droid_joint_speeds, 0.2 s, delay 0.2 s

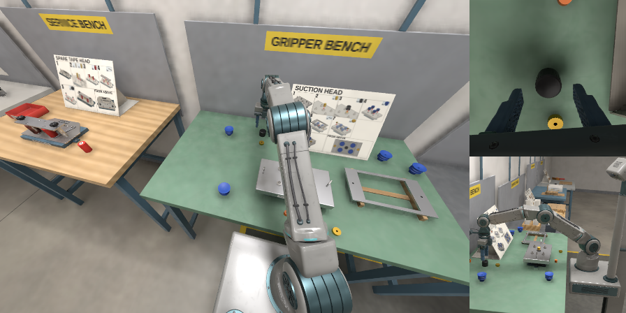R joints -24 52 -18 55 14 76 10, 698 187 63, 0 0 -100, 0 -100 0, 60. Torso joints 401. Base. Head 14 49. Camera 0 170 589, 64 16 -75, 25 -97 0

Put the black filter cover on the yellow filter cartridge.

[0.00, 0.01, 0.00, -0.02, 0.00, 0.00, 0.00, 0.45, 0.000, 0.000, 0.000, 0.00, 0.00, 0.00]
